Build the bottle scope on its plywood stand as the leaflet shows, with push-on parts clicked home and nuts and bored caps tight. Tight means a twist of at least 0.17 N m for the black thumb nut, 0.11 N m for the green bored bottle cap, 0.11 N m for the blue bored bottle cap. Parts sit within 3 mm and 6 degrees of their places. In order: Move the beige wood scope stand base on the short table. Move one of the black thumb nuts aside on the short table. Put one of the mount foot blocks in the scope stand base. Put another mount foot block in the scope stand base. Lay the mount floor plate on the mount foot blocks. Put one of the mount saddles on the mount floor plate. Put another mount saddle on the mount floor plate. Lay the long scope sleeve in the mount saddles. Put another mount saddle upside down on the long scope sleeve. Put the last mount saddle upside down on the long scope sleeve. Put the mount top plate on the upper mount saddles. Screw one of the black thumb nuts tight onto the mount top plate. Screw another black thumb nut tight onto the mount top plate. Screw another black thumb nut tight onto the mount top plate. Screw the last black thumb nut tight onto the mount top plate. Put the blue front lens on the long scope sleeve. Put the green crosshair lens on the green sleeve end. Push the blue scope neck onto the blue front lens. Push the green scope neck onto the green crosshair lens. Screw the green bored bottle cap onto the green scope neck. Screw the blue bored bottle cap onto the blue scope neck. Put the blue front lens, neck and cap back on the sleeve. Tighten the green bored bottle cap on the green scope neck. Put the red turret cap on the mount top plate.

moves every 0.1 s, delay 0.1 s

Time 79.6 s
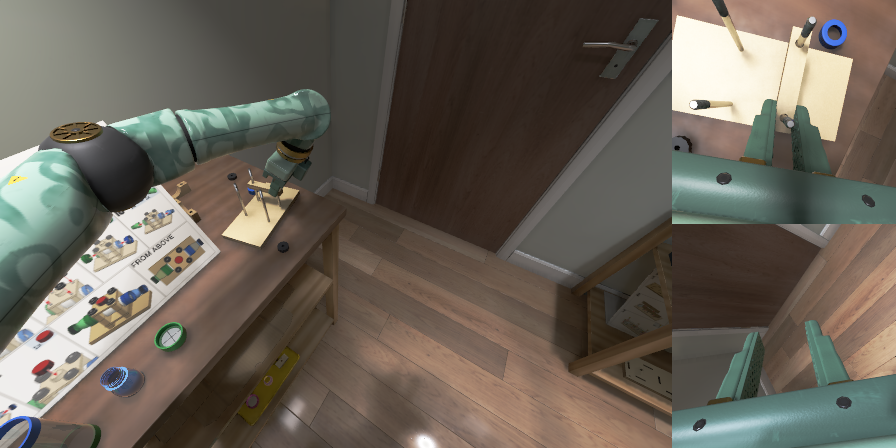C547 R643573301525565572537562432038e621578202 L462604371457589514534502594015e435544313 E503548

L500521500
L500515499
L500510499500500500515
L500504500500500500511
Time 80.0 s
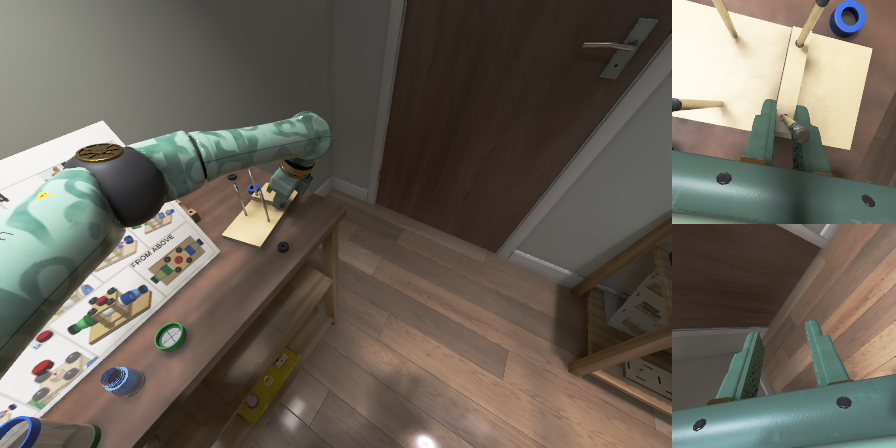C547 R643573301525565572537562432038e621578202 L462611371457589513533502594030e436549312 E503548

hold
hold
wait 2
L503491498
L507482495500500499500
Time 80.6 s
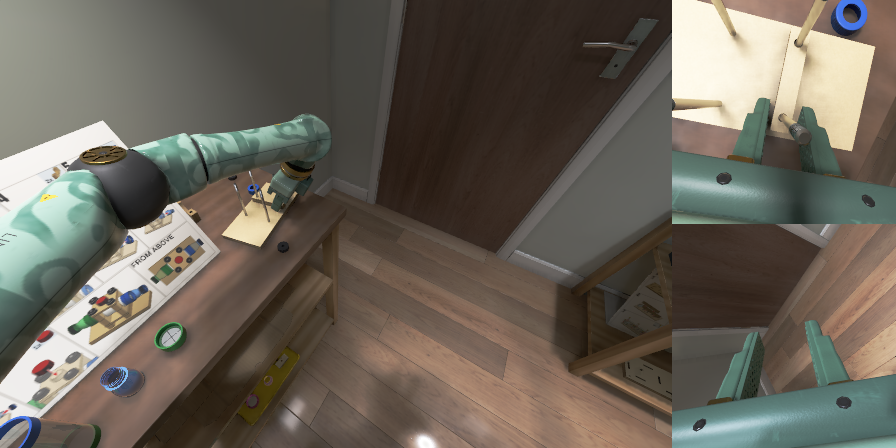C547 R643573301525565572538562432038e621578202 L462611371457589513534502594026e436548312 E503548

L510472488499500497500
L511465480498500493500
L508461467496500486500
L505460455493500480500e450472492
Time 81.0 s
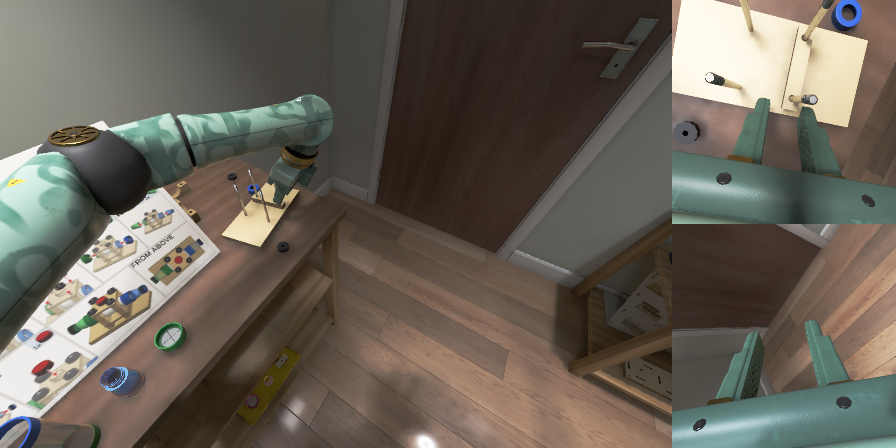C547 R643573301524565572537563432038e621578202 L467598365465593512534500594026e427539312 E503548

L503459451492500478500
L503462454492500479500
L503471465493500485500
L502481477495500491500
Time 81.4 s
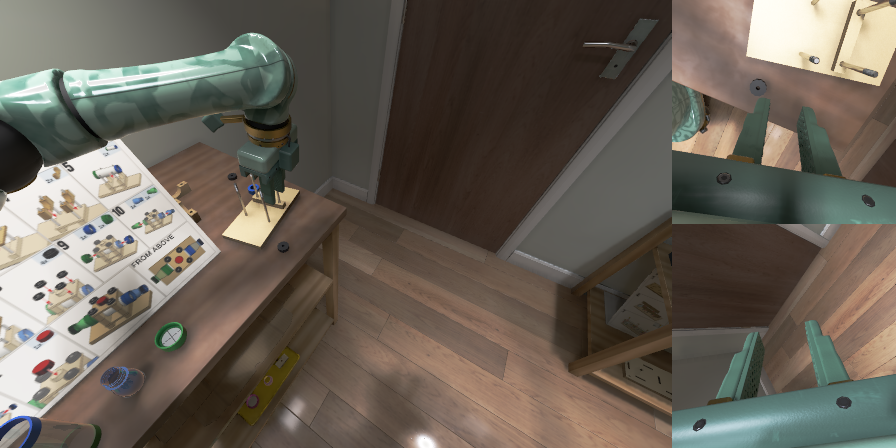C547 R643573301524564572538563432038e621578202 L468583347492600505534499594026e410532308 E503548

L501491489
L500497496
hold
hold
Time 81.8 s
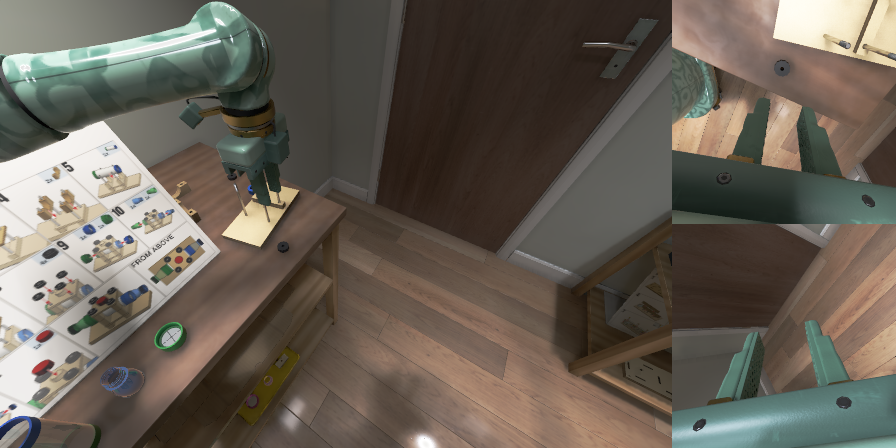C547 R643573301525565572537563432038e621578202 L469578341499600501534500594026e406530306 E503548

B500500501
L500500500500500499500 B494502510
B484504527
B474507543
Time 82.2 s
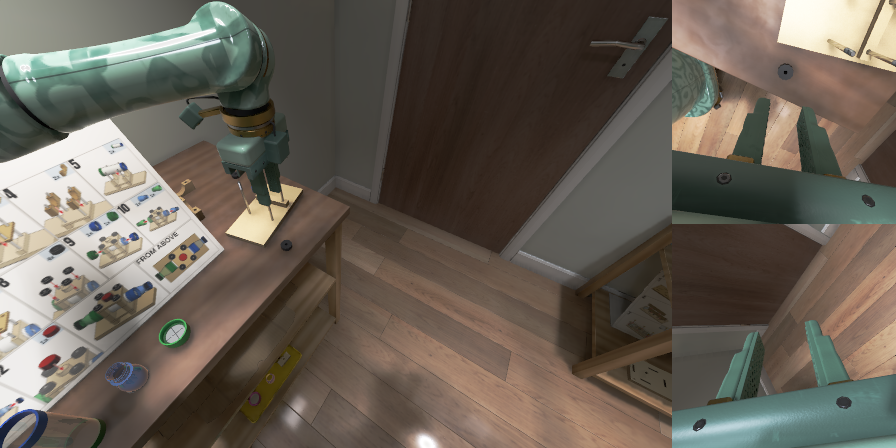C547 R642573301524565572537562431038e621577201 L469578341500600500534500594026e405530305 E503548

B467508554
B464508558
B465508557
L500499499 B471508548
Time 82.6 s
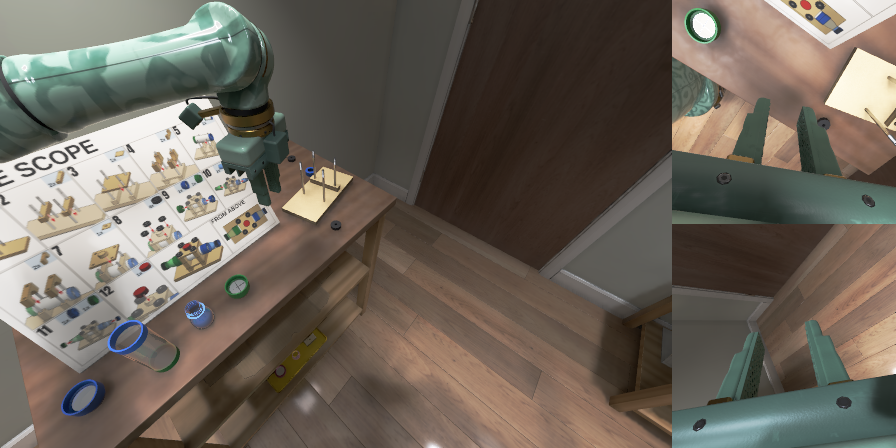C547 R643573301525565572537562432038e622578201 L469578341500600500534500594026e409530309 E503548

B480506533
B491502514
hold
hold
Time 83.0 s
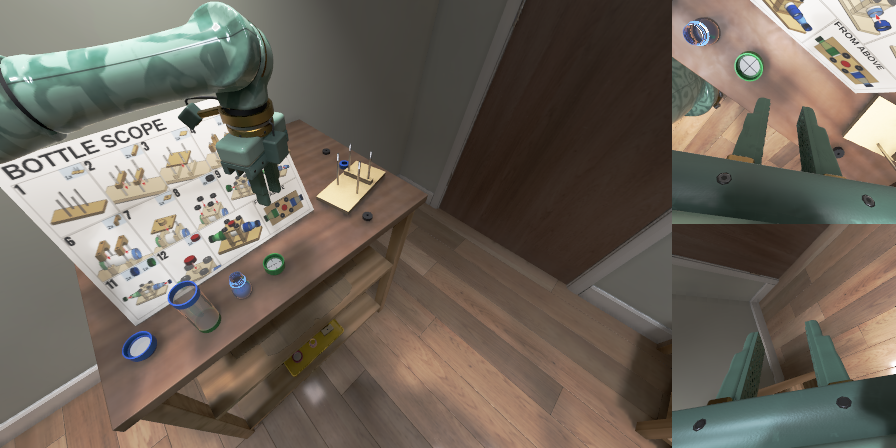C547 R643573301525565572537562431038e621578202 L469578341500600500534500594026e405530305 E503548

hold
hold
hold
hold
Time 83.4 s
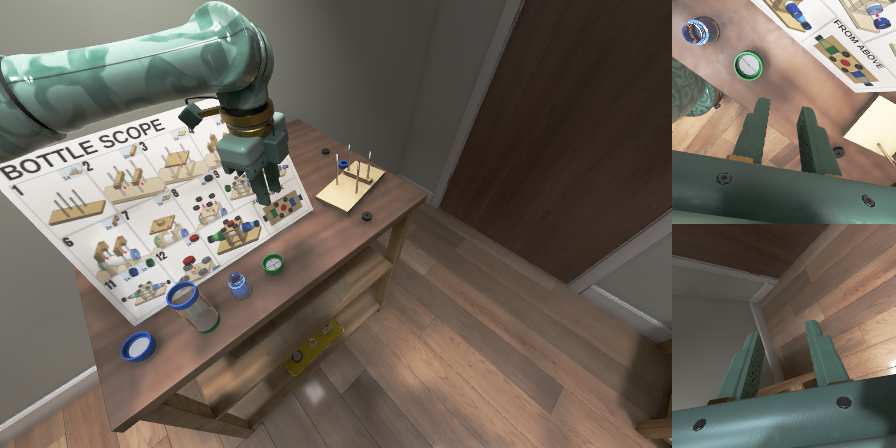C547 R643573301525565572537563432038e621578202 L469578341500600500534500594026e405530305 E503548

hold
hold
L497495502500496499500
L493488505500490499500
L486479509501482498500
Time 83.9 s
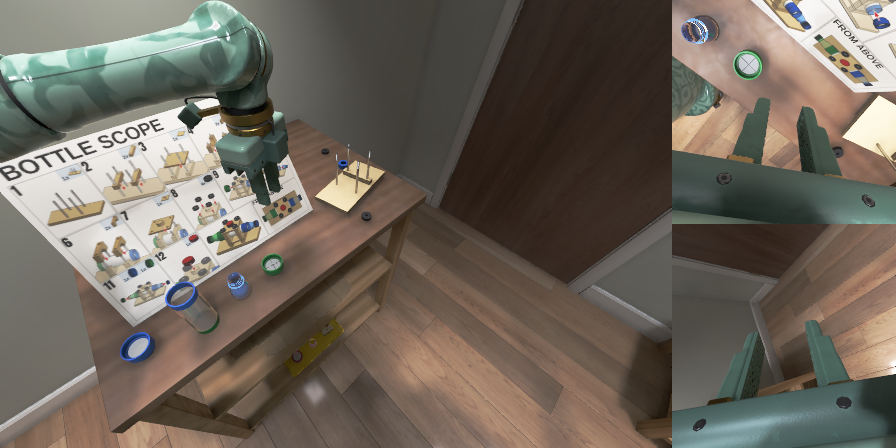C547 R643573301525565572537563432038e621578202 L468577342501600500530500595026e405528305 E503548

L481471512501476497500
L477465516501471497500
L475462517501468497500
L474461518501467496500
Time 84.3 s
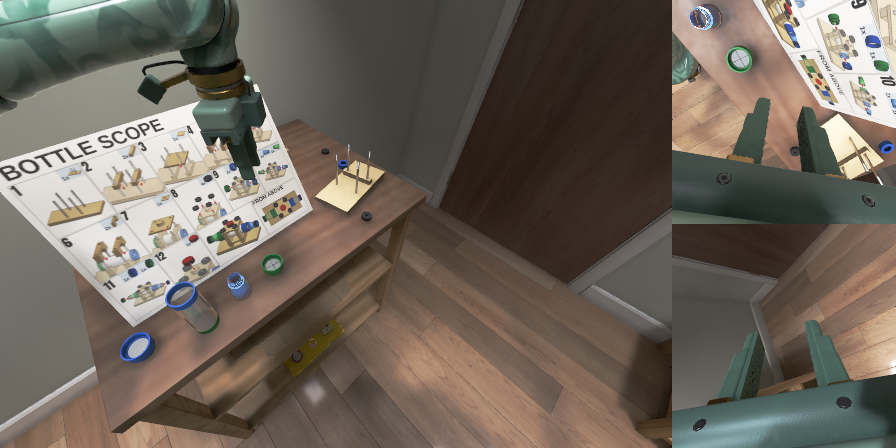C547 R643573301525564572538563432038e621578202 L461566347504600502498498600026e402522302 E503548

L474462518501468496500
L474462518501468497500
L474463518501467497500
L474470517500467496500
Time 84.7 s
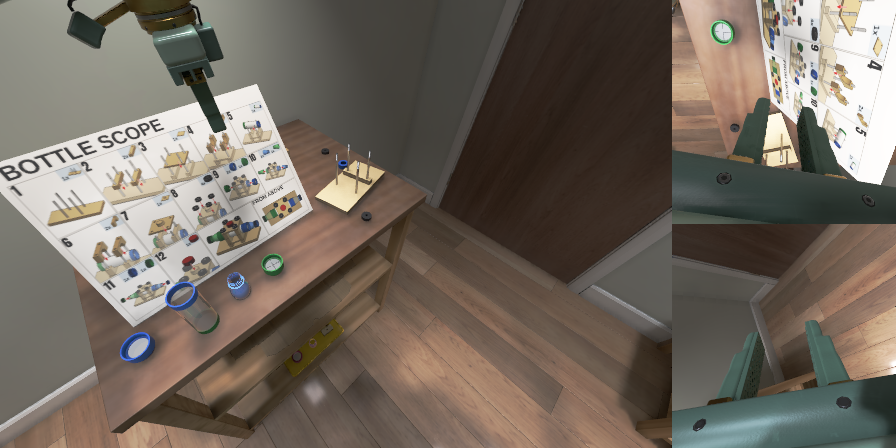C547 R643573301525564572538563432038e621578202 L448547356507599507444498583026e401509297 E503548

L474479516500468495500
L474487515500468495500
L475493513500468495500
L476496512499467494500
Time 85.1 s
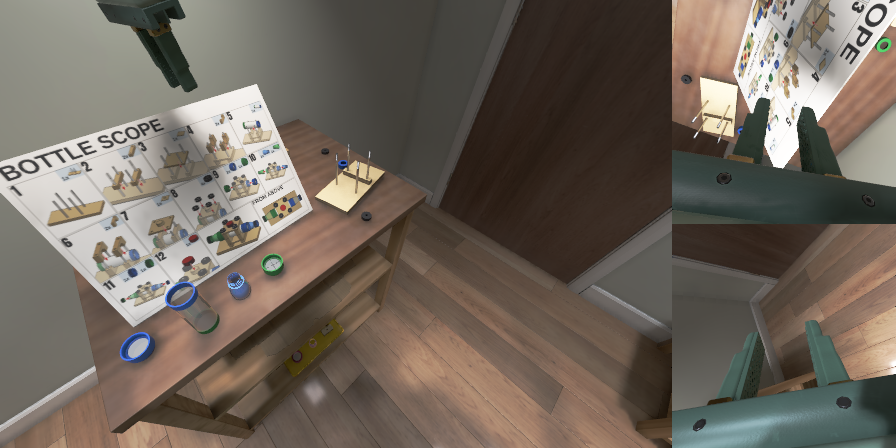C547 R643573301525564572538563432038e621578202 L438539363510599510414503552026e401506295 E503548

L475499511499468494500
L474500509499468494500
L473499507499468493500
L472498504499468493500
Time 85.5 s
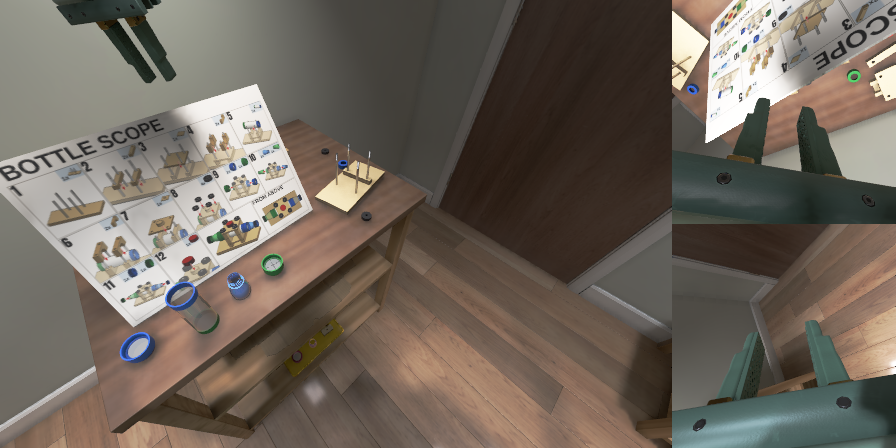C547 R643573301525565572537563432038e621578202 L427538368513598514401512504026e399506294 E503548

L472499501498469492500
L473500499497469491500
L473501498497468492500
L474504497497468492500
